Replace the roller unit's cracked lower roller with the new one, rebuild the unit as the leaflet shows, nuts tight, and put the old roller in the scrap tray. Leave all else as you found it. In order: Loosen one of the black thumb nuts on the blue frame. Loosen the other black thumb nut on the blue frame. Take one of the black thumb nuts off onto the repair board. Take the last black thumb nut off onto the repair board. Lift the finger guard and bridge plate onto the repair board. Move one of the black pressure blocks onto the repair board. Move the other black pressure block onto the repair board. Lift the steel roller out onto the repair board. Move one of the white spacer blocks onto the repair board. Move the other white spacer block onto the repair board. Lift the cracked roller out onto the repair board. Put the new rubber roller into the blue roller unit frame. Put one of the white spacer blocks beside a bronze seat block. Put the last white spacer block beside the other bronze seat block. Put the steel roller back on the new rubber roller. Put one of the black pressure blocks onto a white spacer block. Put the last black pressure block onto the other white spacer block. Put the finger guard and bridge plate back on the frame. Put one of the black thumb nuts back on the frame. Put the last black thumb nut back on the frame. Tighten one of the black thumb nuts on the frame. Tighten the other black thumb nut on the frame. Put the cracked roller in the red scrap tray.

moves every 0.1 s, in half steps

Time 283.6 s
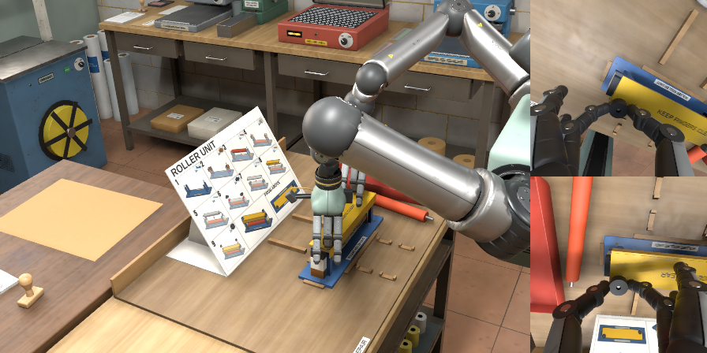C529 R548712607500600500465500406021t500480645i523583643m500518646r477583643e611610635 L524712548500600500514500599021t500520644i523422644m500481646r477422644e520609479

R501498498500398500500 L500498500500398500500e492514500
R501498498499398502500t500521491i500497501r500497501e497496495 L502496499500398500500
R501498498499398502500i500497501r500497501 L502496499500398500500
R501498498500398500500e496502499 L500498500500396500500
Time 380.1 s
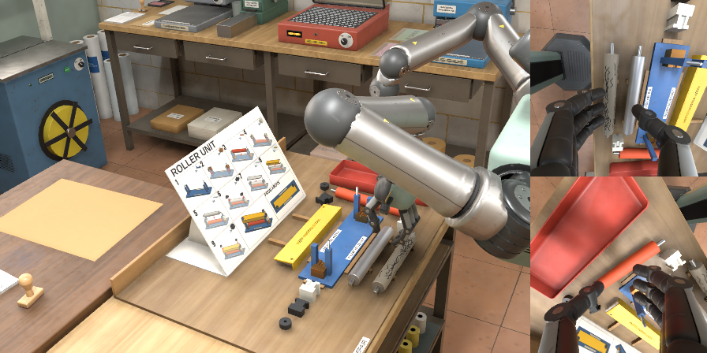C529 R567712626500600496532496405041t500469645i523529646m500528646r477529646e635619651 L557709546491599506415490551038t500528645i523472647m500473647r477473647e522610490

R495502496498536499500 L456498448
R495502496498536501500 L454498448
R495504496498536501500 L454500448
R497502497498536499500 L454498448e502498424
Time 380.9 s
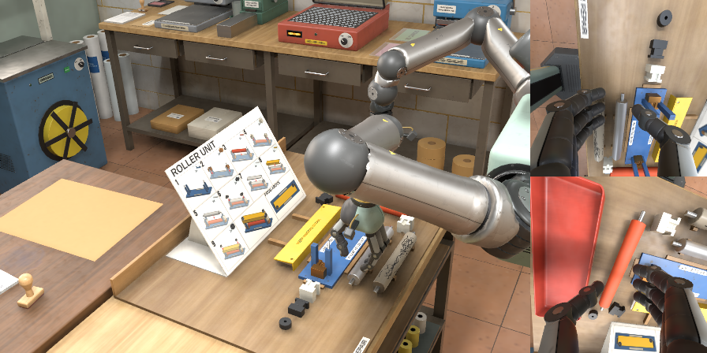C529 R565713625497600492478492403041t500469645i523529646m500528646r477529646e635622653 L536709525492599506415490551038t500528645i523472647m500473647r477473647e520613457

R496504499498536499500 L440502469497500497500
R499504498498536499500 L436500476495500495500
R499504498498534501500 L435500488495500495500
R499506498498534501500 L432502498495500495500
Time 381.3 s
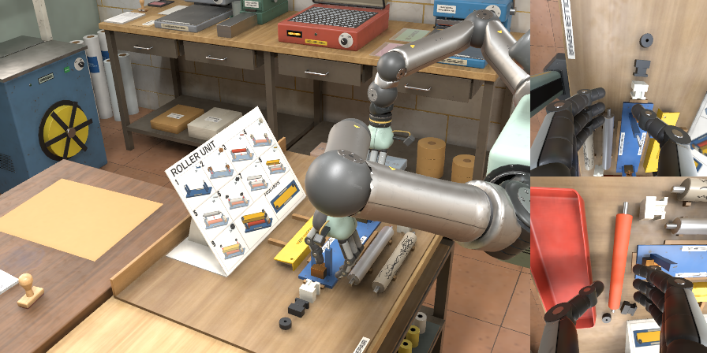C529 R564714624495600492457491410041t500469645i523529646m500528646r477529646e635624654 L523709521495600503414494551038t500528645i523472647m500473647r477473647e520617449

R494514498498532499500e490506499 L437502503495500495500
R488524497498526499500 L445502503497500495500
R491536495500514500500 L458502503497500495500
R495542495 L473500501
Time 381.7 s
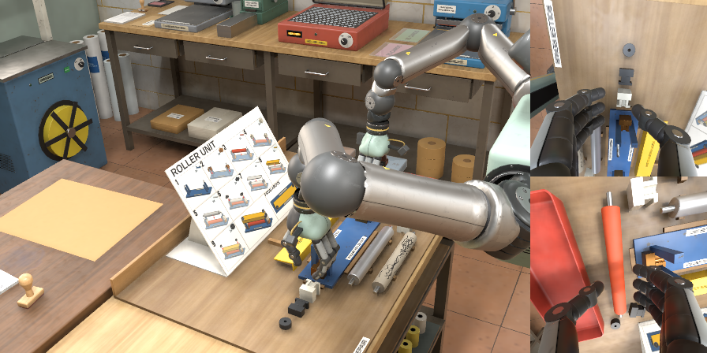C529 R562720624494600492440490420041t500469645i523529646m500528646r477529646e633627654 L511710522500600500414500551038t500528645i523472647m500473647r477473647e518619451

R499526498 L489498501
hold
hold
L502498499
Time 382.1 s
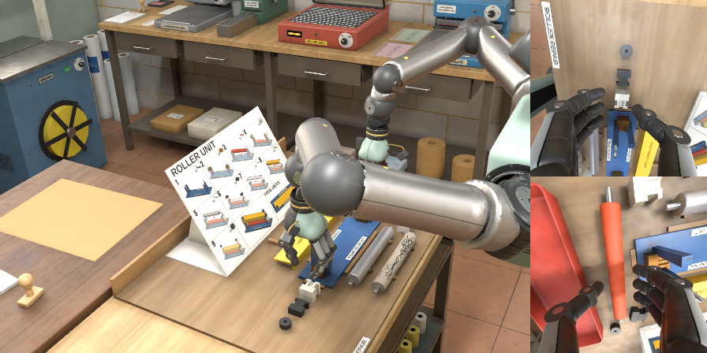C529 R561723624494600492441490420041t500469645i523529646m500528646r477529646e632629654 L509710522500600500414500551038t500528645i523472647m500473647r477473647e518619452

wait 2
L502500501
hold
L502498501
hold
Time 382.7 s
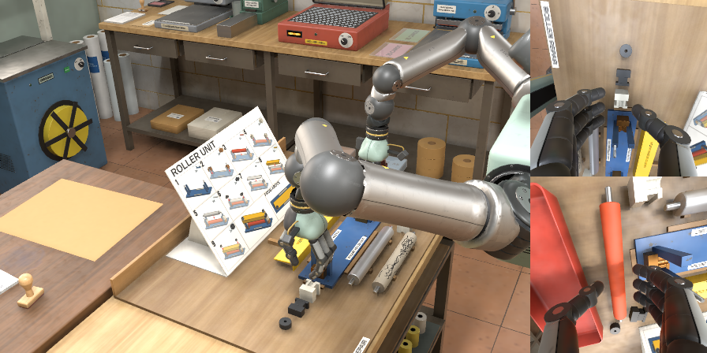C529 R561723624494600492441490420041t500469645i523529646m500528646r477529646e632629654 L509710523500600500414500551038t500528645i523472647m500473647r477473647e518619452

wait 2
Lt500504501i500495501m500497501r500495501
Lt500516504i500480503m500485503r500478503
Lt500529504i500452498m500468503r500451498
Lt500539500i500440488m500460499r500441489
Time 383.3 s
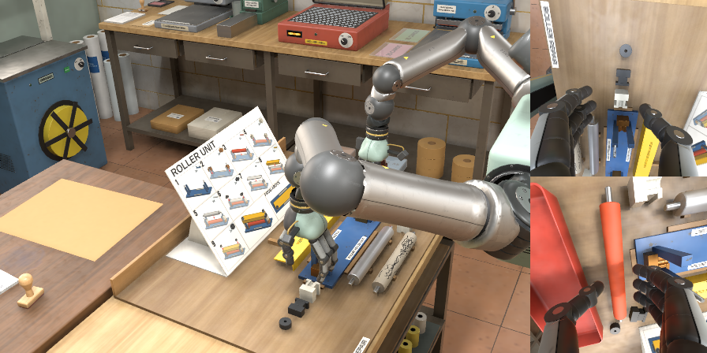C529 R561723624494600492441490420041t500469645i523529646m500528646r477529646e632629654 L509710523500600500414500551075t500545649i523443650m500452651r477442650e518619452

Lt500535497i500451484m500467497r500451484
hold
Li500486491m500492498r500487491
Lt500506498i500492495r500490492
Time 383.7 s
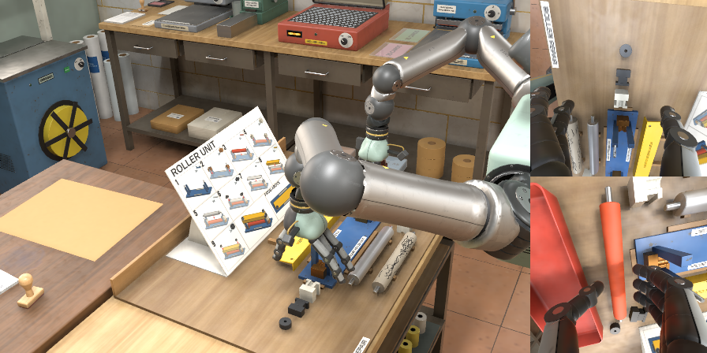C529 R561723624494600492441490420041t500469645i523529646m500528646r477529646e632629654 L509710523500600500414500551126t500573646i523403634m500427647r477404634e518619452

Li500494496
R502510499t500501500i500499500m500499500r500499500 Li500496496r500495496
R502530499t500507499i500497500m500497500r500497500
R502540499t500502500i500499500m500499500r500499500 Li500498498
